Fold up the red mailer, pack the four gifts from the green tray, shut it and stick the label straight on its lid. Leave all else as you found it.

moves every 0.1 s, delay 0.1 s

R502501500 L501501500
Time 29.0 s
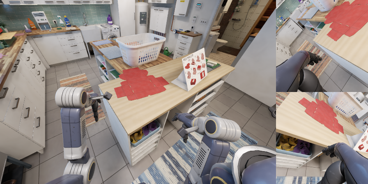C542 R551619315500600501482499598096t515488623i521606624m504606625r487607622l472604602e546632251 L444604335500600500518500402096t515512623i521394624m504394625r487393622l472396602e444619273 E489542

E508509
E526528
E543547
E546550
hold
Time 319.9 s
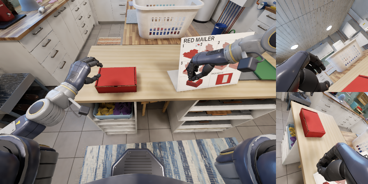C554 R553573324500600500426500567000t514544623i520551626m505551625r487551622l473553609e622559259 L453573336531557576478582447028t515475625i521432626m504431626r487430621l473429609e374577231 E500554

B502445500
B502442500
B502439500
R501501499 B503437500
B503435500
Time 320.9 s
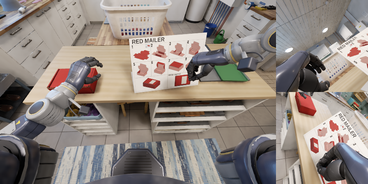C554 R553573324500600500426500567000t514544623i520551626m505551625r487551622l473553609e625559259 L453573336531557576478582447028t515475625i521432626m504431626r487430621l473429609e377577231 E500554

B502427500
B503427500
B503426500
B503426500
B503426500
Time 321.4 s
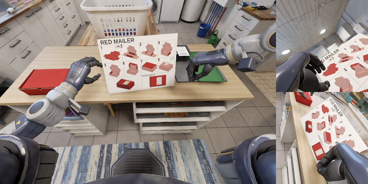C554 R553573324500600500426500567000t514544623i520551626m505551625r487551622l473553609e626559259 L453573336531557576478582447028t515475625i521432626m504431626r487430621l473429609e377577231 E500554

B503427500
B503428500
B503429501
B503430501
B502431500
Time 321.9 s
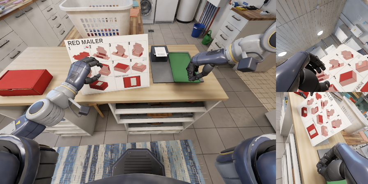C554 R553573324500600500426500567000t514544623i520551626m505551625r487551622l473553609e621559259 L453573336531557576478582447028t515475625i521432626m504431626r487430621l473429609e373577231 E500554

B502433500
B502435500
B503437500
B503439500
B502441501
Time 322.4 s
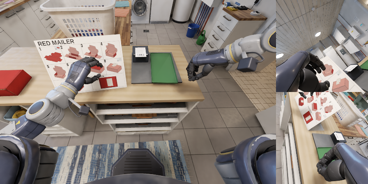C554 R553573324500600500426500567000t514544623i520551626m505551625r487551622l473553609e624559259 L453573336531557576478582447028t515475625i521432626m504431626r487430621l473429609e376577231 E500554

B502444500
B502447500
B502450500
B502453500
B502457500
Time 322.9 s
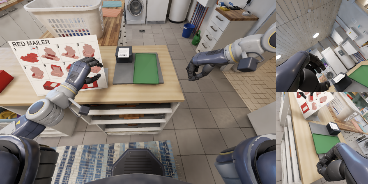C554 R553573324500600500426500567000t514544623i520551626m505551625r487551622l473553609e621559259 L453573336531557576478582447028t515475625i521432626m504431626r487430621l473429609e373577231 E500554

B501461500
B501464500
B501467500
B501471501
B501475500
